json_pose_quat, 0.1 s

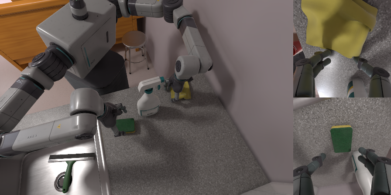R 474 -298 1002, 25 21 -95, -56 83 4, 81, tips 0 -50 145, 12 49 147, -12 48 147. L 592 -32 930, -13 -4 -99, 69 -72 -6, 56, tips 0 37 145, 12 -36 147, -12 -36 147. Camera 664 -423 1602, -23 41 -88, 88 47 -1
{"right": {"position": [0.474, -0.298, 1.002], "rotation": [0.151, -0.284, 0.945, 0.067], "gripper": 0.081, "thumb": [0.000, -0.050, 0.145], "index": [0.012, 0.049, 0.147], "middle": [-0.012, 0.048, 0.147]}, "left": {"position": [0.592, -0.032, 0.930], "rotation": [0.005, -0.925, -0.374, 0.070], "gripper": 0.056, "thumb": [0.000, 0.037, 0.145], "index": [0.012, -0.036, 0.147], "middle": [-0.012, -0.036, 0.147]}}

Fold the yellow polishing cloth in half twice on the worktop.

{"right": {"position": [0.475, -0.298, 1.002], "middle": [-0.012, 0.049, 0.147]}, "left": {"position": [0.591, -0.032, 0.936], "rotation": [-0.021, -0.927, -0.369, 0.065], "gripper": 0.057, "thumb": [0.000, 0.038, 0.145], "index": [0.012, -0.037, 0.147], "middle": [-0.012, -0.037, 0.147]}}
